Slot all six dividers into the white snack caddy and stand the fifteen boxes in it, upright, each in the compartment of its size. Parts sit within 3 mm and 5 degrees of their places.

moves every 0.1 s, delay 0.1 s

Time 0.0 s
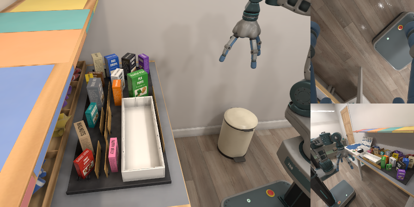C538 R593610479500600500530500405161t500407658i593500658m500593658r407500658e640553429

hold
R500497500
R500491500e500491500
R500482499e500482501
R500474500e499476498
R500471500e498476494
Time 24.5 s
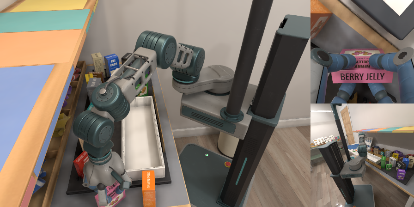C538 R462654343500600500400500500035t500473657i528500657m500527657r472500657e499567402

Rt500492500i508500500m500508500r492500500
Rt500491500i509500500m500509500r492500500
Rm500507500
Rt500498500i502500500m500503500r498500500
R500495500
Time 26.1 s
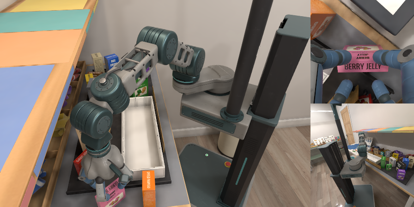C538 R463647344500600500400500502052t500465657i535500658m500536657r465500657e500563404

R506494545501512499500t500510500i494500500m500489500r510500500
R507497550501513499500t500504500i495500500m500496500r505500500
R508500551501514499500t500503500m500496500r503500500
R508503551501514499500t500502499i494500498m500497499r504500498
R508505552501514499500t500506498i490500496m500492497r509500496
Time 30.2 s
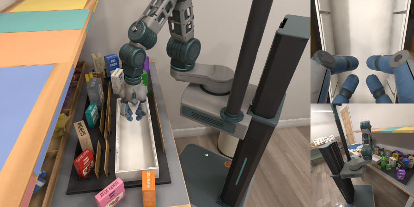C538 R480647427495600496421498561025t500479657i522500657m500522658r479500657e520534468

R529502528500497501500e520498533
R528503525e518499529
R528506524501499501500e517499524
R528510524501501501500e515499519
R526513521502503501500e512500512
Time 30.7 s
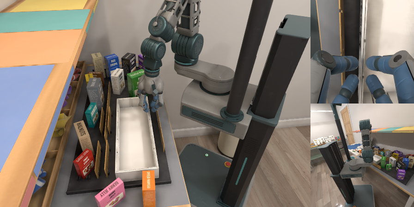C538 R493649439492600497419496559025t500479657i522500657m500522658r479500657e529534481

R520513516502504500500e508502506
R513510509501503500500
R506505504500502500500
hold
hold
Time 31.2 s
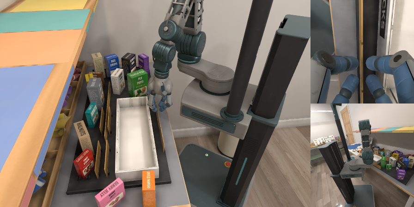C538 R500654445491600499422494562025t500479657i522500657m500522658r479500657e532534484

R499507500
R498515499
R499517499e493507485
R499514500e495507489
R500508501e497504494
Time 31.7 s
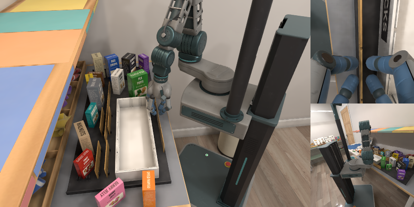C538 R500660445491600499422494562025t500479657i522500657m500522658r479500657e530535480

Re499502499
hold
hold
hold
Rt500505500i495500500m500495500r504500500
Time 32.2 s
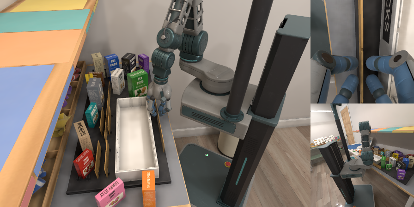C538 R500661445491600499422494562025t500479657i522500657m500522658r479500657e529536478

hold
Rt500505500i495500500m500495500r504500500
Rt500505500i495500500m500495500r504500500
Rt500505500i495500500m500495500r504500500
Rt500505500i495500500m500495500r504500500
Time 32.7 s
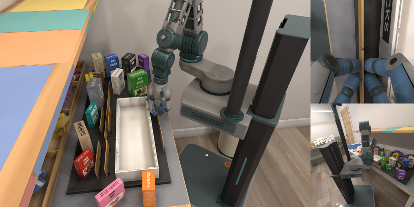C538 R500661445491600499422494562012t500485658i516500658m500516658r484500657e529536478

Rt500500499i497500500m500494500r504500500
Rt500499499i500500499m500500499r505500500
Rt500504499i495500498m500495498r503500499
Rt500510496i487500493m500488493r510500494
Rt500514493i480500489m500480489r517500489
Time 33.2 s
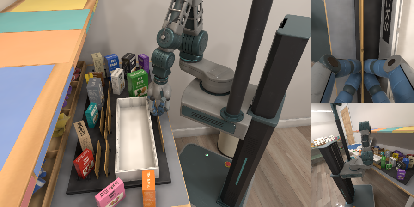C538 R500661445491600499422494562007t500488658i513500658m500513658r487500658e529536478

Rt500515492i478500487m500478487r520500487
Rr519500488
Rt500513493
hold
R500498500
R501490500
R501479500501500499500e514497516
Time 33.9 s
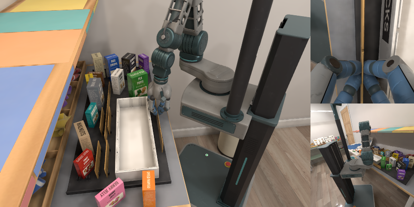C538 R500659445491600499422494562004t500489657i512500657m500512657r488500656e530536480

R501468498504501498500e516497517
R501461496507502497500
R501456490510501495500
R501455488512498494500
R500461488510491494500
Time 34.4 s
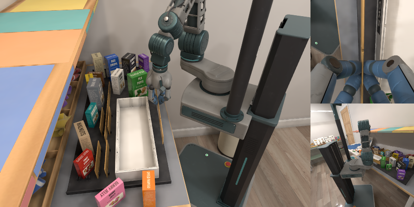C538 R501639442497599511422491562004t500489657i512500657m500511657r488500656e535534485

R497470489507483493500
R494478490504474493500
R491484491502468493500
R490489491500464493500
R490493492498463492500
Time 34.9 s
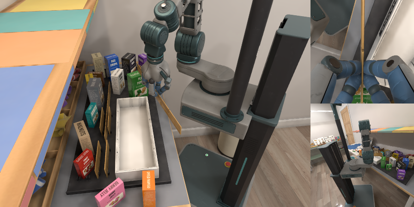C538 R498628438502598518403497525004t500489657i512500657m500511657r488500656e532534482

R489495493497463493500
R489496493497464494500
R489496493497464494500
R489498493497463494500
R489499493497463495500
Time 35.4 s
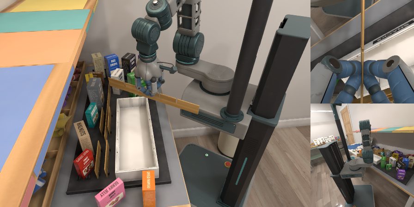C538 R492626433504599514412510454004t500489657i512500657m500511657r488500656e528534479

R489500492496464496500
R489502491496464496500
R489503491496463496500
R488505490496463497500
R488507490496463498500
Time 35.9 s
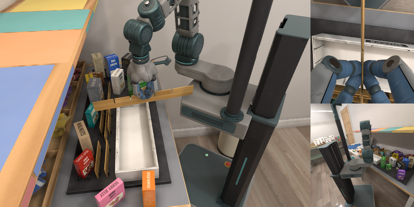C538 R486627429504600509459510409004t500489657i512500657m500511657r489500656e525535475

R488509489496463498500
R488511488496463499500
R489513487496463500500
R489514486495463500500i480499488m501480488r518499489
R488514486495463500500
